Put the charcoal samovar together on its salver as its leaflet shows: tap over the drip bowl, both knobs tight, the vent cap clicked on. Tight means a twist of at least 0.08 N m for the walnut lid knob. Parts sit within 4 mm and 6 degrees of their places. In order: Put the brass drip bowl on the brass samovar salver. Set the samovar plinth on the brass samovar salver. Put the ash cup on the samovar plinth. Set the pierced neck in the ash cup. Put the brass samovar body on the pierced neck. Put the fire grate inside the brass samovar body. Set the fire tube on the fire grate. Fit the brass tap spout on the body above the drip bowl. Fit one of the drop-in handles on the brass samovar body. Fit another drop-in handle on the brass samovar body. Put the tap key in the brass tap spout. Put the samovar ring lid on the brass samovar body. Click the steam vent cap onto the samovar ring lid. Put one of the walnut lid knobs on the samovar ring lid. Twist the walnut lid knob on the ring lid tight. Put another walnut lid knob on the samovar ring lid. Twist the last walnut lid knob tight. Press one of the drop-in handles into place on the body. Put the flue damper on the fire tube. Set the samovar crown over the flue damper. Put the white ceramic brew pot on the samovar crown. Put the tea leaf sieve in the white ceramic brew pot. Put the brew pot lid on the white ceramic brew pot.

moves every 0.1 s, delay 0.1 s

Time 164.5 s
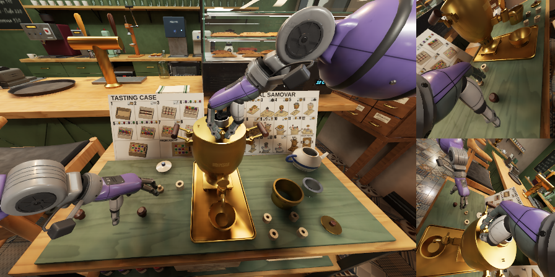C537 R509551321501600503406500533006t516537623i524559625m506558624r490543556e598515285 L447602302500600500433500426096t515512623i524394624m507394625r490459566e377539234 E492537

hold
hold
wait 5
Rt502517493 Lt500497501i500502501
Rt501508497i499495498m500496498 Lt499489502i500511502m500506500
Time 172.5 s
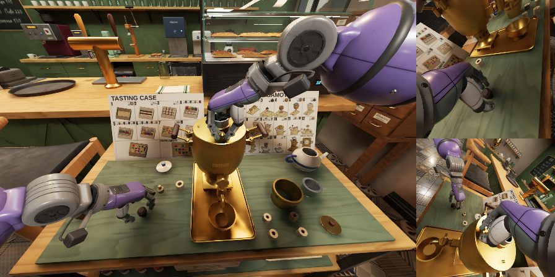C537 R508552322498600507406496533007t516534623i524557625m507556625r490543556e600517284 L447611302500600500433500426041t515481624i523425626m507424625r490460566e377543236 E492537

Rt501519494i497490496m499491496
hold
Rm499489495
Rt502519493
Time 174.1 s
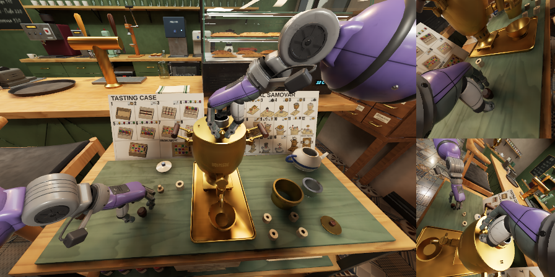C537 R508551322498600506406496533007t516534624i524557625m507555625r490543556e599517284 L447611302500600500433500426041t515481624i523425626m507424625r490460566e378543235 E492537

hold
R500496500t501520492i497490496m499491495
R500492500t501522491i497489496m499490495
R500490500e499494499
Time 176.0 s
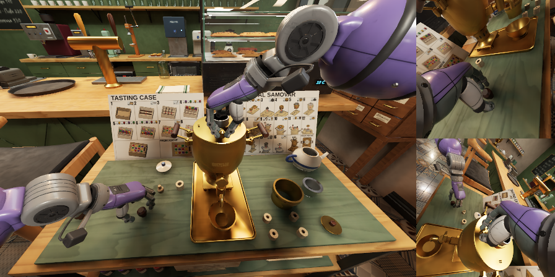C537 R508551322502600509406499533006t516535623i524557625m506555625r490543556e598515285 L447611302500600500433500426041t515481624i523425626m507424625r490460566e377542235 E492537

hold
hold
Rt500511496i499494498m500495497
Rt500499500i500499500m500499500
Ri500501500m500501500
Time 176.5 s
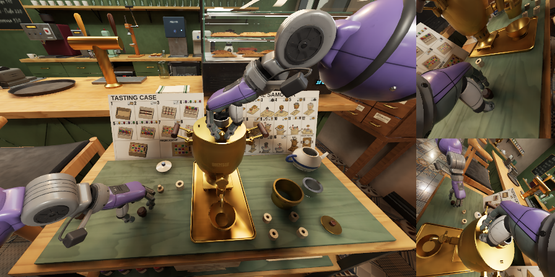C537 R508551322502600509406499533007t516534624i524557625m506555625r490543556e598515285 L447611302500600500433500426041t515481624i523425626m507424625r490460566e378542235 E492537

Rt500499500i500502500m500502500
Rt500499500i500503500m500503500
Rt500498500i500503500m500503500
Rt500493500i500509500m500511499r500499504
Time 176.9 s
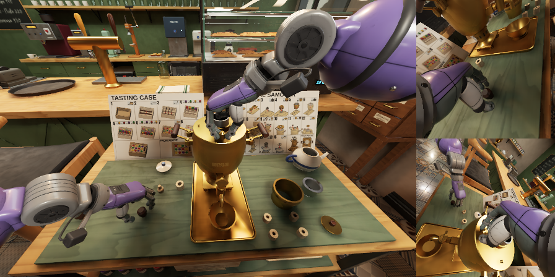C537 R508551322502600509406499533012t516532624i524559625m506558626r490543556e598515285 L447611302500600500433500426041t515481624i523425626m507424625r490460566e378542235 E492537

Rt499494500i500510500r500498506
Rt499497501i499510501m500506500r500498508
Ri499507501
R500499501497500501500t500502500r500500504
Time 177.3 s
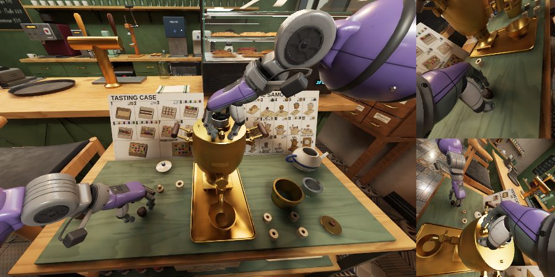C537 R508551322502600509406499533027t515526624i523568625m506568625r490540563e598515285 L447611302500600500433500426041t515481624i523425626m507424625r490460566e378542235 E492537

R500498502492500502500t500506499i500497500m500497499r500500501
R500497502491500502500t500507498i500494499r500500497
Rt500498500i501497500m500501500r500500501
Rm500501501
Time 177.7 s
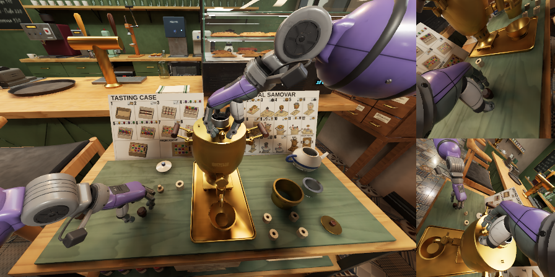C537 R508551322500600500406500533019t515532623i523566625m506565625r490540563e597516285 L447611302500600500433500426041t515481624i523425626m507424625r490460566e378542235 E492537

hold
Rr500500501
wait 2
Rt500504500i500495500m500494500
hold
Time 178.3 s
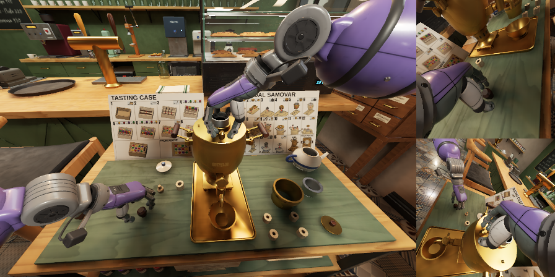C537 R508551322500600500406500533025t515527624i524567625m506566626r490540566e597516286 L447611302500600500433500426041t515481624i523425626m507424625r490460566e378542235 E492537

Rt500504500i500494500m500494500
Rt500504501i500494500m500494500
Rt500503501i500494500m500494500
Rt500504500i500494500m500494500
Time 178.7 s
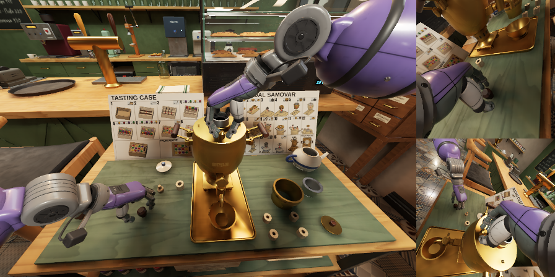C537 R508551322500600500406500533012t515532625i524559626m506558626r490540566e597516286 L447611302500600500433500426041t515481624i523425626m507424625r490460566e378542235 E492537

Rt500503499i499498499m500498499
Rt501514495i498494497m499494496r500500499
Rt502525490i497489495m499489493r500500497
Rt503532486i497485494m499485492
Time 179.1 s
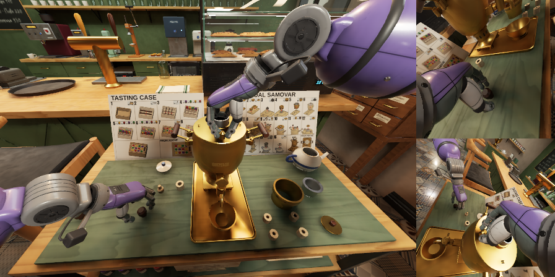C537 R508551322500600500406500533008t515534624i524558625m506556625r490540566e597516286 L447611302500600500433500426041t515481624i523425626m507424625r490460566e378542235 E492537

Rt503530487i497484494r500500497
Rt503529487i497484493r500500497
R500502500t503528487
R500505500r500500497
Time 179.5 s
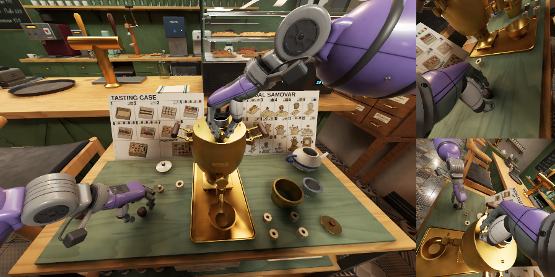C537 R508551322500600500406500533006t515536624i524558625m507556625r490540561e597516286 L447611302500600500433500426041t515481624i523425626m507424625r490460566e378542235 E492537

R500508500
R500511500r500501497
R501512500499500500500
R501511500
